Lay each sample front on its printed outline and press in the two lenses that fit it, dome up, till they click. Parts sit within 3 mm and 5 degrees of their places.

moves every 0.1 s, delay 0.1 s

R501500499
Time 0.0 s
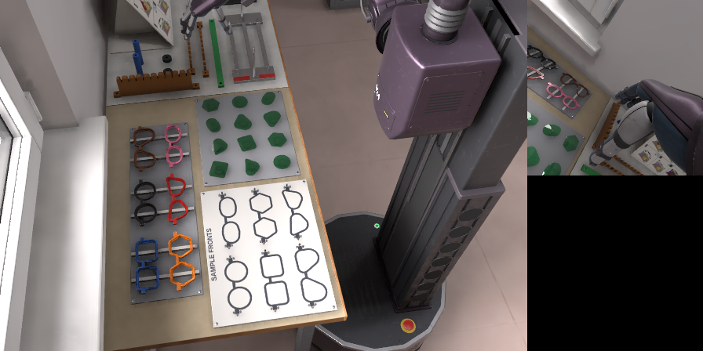C555 R469707505500600500401500484081t513490603i518589604m503589605r489590602l476588586e537615524

Rm500499500
Ri498500500m500484499r500491501l500498501
R500499499i496500500m500463488r500464495l502480506
Ri496500500m501454468r502447472l505455497
Rm502466464r502458456l506449473
Rm501486474r502482464l503470461
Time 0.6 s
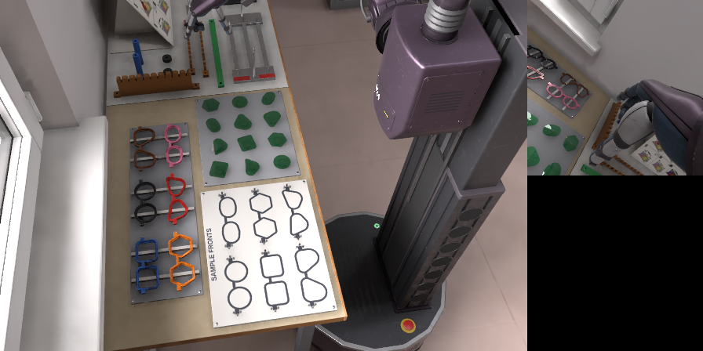C555 R469707505500600500401500484064t513490603i514589604m504544583r490541585l480552588e537615523

Rl502491469
Rm500499495l500500489
Rm500500496r500501496l500500496
R501499500l500500498
R500498505500502501500r500500498
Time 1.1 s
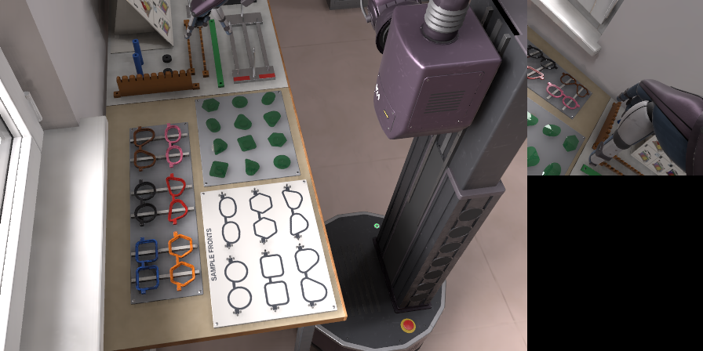C555 R469707505500600500401500484061t513489603i513588604m505537563r491534556l482532551e537615523

R499496513500504503500
R499495524500506504500
R500494533500508505500
R502495540500511506500e524517532
R504499544499512506500e528525539
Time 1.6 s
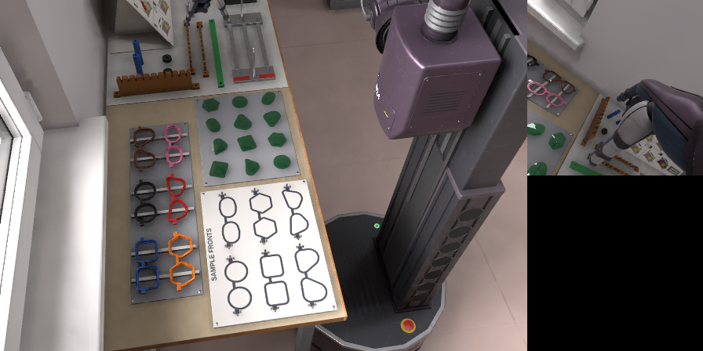C555 R468704519493600500400493496061t513489603i513588604m505537562r492534556l482532550e544619534

R506506546498513505500e528533541
R507515545497513504500e527541541
R507524539496513502500e524550538
R506534529495511500500e518559535
R503542516495509498500e510565529
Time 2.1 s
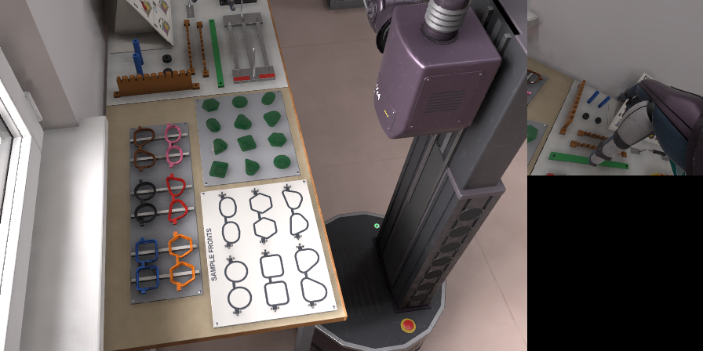C555 R470711539487599496402488517061t513489603i513588604m505537562r492534556l482532550e555635551

R498547500495506497500e501569522
R492550484495502496500e491572514
R485548468495498495500
R479543454497494495500
R477536444499492495500e463557487
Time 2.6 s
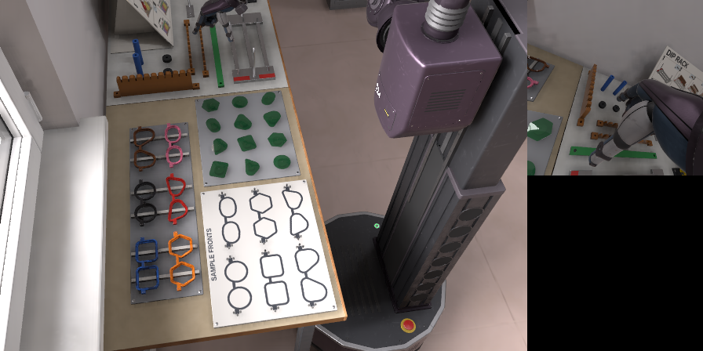C555 R466738530495599487402498521061t513489603i513588604m505537562r492534556l482532550e550677560

R475526437500489496500e458546481
R474515433502487498500
R476508433504486499500e455527472
R480500437505487500500
R483495444506488501500e463509472
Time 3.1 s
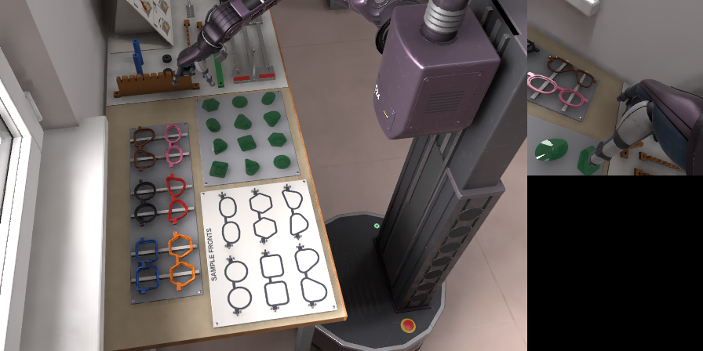C555 R455746500502599490400502501061t513489603i513588604m505537562r492534556l482532550e532693549

R487493452506489501500
R489491461506491502500e474500478
R493493471504494502500
R496494481503496501500
R499497490
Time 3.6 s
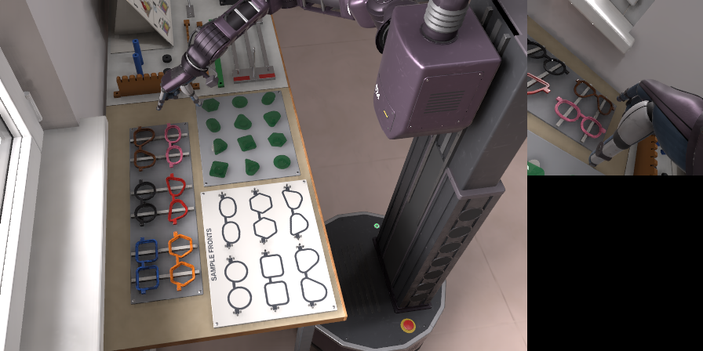C555 R449743480500600500401500485061t513489603i513588604m505537562r492534556l482532550e517696536

hold
hold
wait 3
R502499499
hold
hold
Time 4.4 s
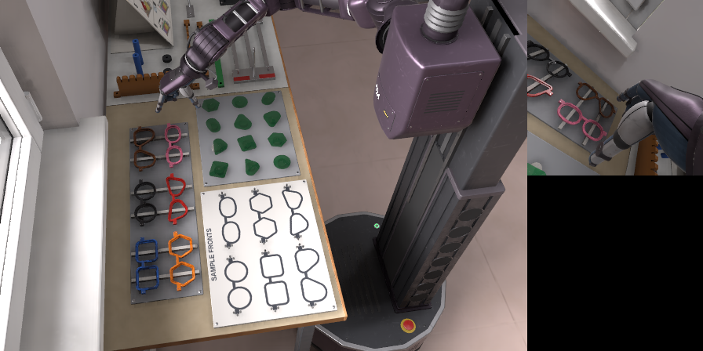C555 R449742478500600500401500484061t513489603i513588604m505537562r492534556l482532550e515696535

R501499499
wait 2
R499504498t500512501i499488501
R497509498
R495516497500499500500t500514500i500488500
R494521496t500512500i500490500
R491527495t500514500i500489500
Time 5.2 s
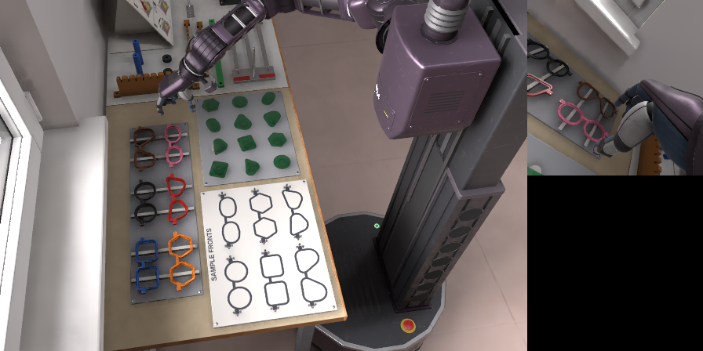C555 R447747478500600500401501483039t513504604i513574605m505537562r492534556l482532550e515699533

R490531495t500503500i500499500
R491530495t501513499i501489499m500500499r500500499l500501499
R493524496t500502500i500495500m501500500l500501500e496508490
R495518497t500503500
R496513498t500509498i501489498l501500500
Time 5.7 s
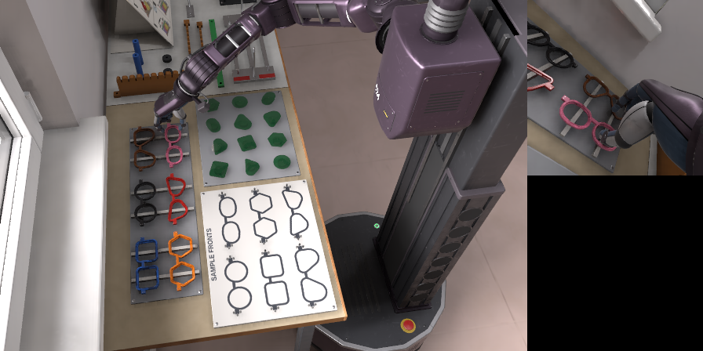C555 R443761476501600500401501483020t513517604i513562605m505537562r492534555l482533550e513705527

R498510498t502524493i503475492m500500497r500500498l501500498
R499507497t500498500i500502500m499500500r500500501l500499500
Rt499490502r500500501l500500501
R501501498l500500501
hold
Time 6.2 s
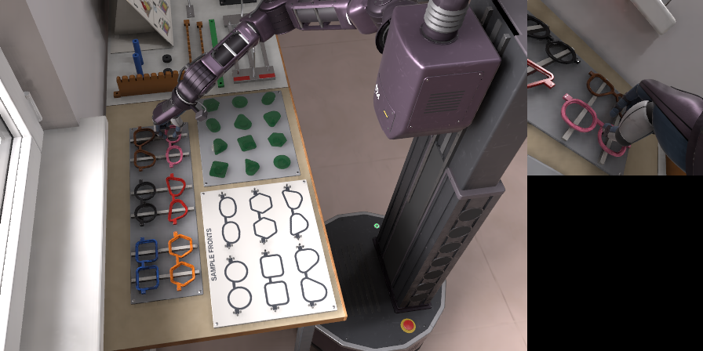C555 R441765475500600500401500483015t513520604i513558605m505537562r492533555l482533550e513706525

Ri499502500
hold
R501501499
R500506499
R500510500
R500512500
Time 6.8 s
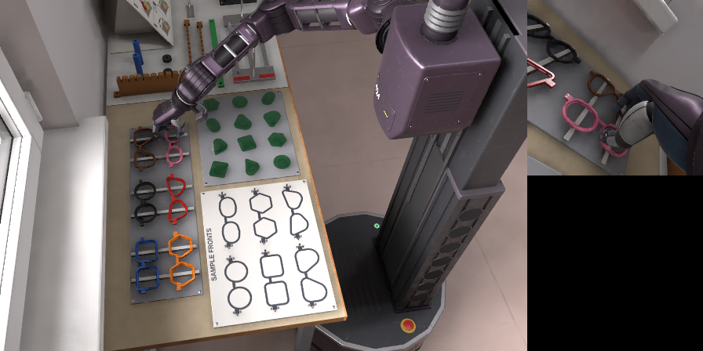C555 R441766475500600500401500483020t512517604i513562605m505537562r492533555l482533550e513707524

R500511500
R500510500
R500508499
R500506498
R500504498
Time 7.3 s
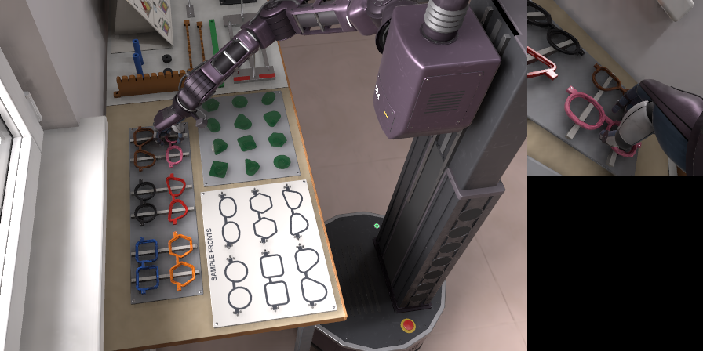C555 R441773475500600500401500483020t512517604i513562605m505537562r492533555l482533550e513710522

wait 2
R501499499
hold
Rt500505500i500496500
hold
Rt500505500i500496500
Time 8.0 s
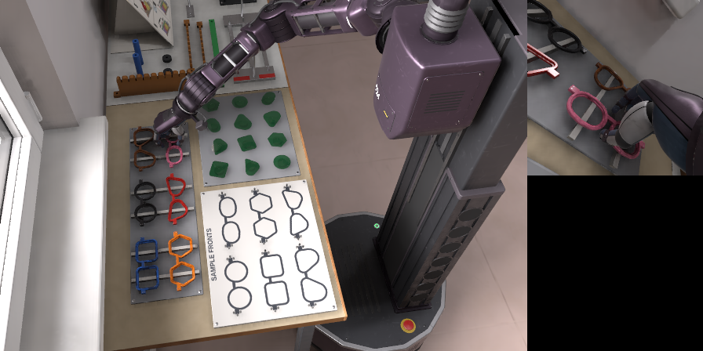C555 R441773474500600500401500483017t512519604i513560605m505537562r492533555l482533550e513710522

Rt500504500i500496500
Rt500503500i500496500
Rt500503500i500496500
Rt500503500i500496500
Rt500504500i500496500
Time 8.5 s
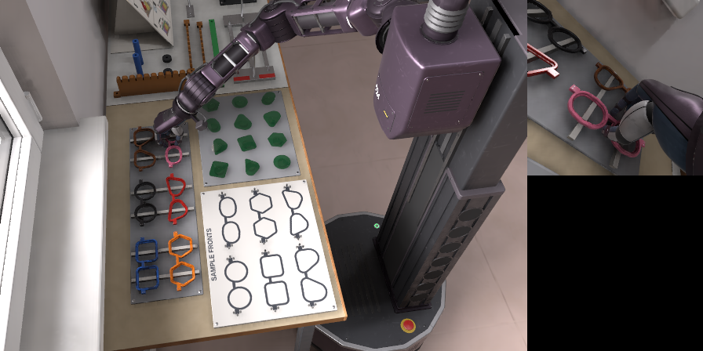C555 R441773475500600500401500483008t513525604i513554605m505537562r492533555l482533550e513710522

Rt500504500i500495500
Rt500504500i500495500
Rt500504500i500499500
Rt500505500
Rt500506500
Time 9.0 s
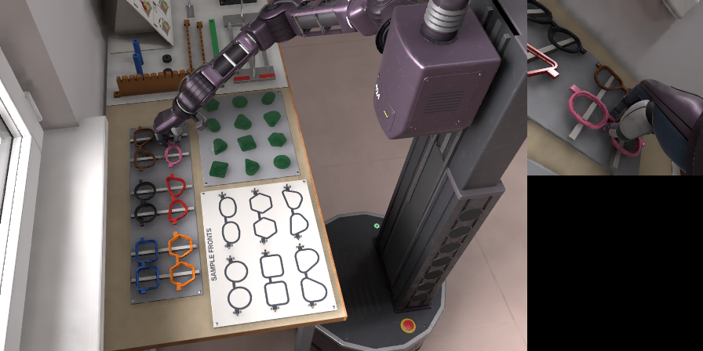C555 R441773474500600500401500483003t513528605i513551606m505537562r492533555l482533550e513710522

Rt500506500
Rt500507499
Rt500506498i501494498
R501497499t501508496i502490497m500500497r500500498l500500498
R502494499l501500498
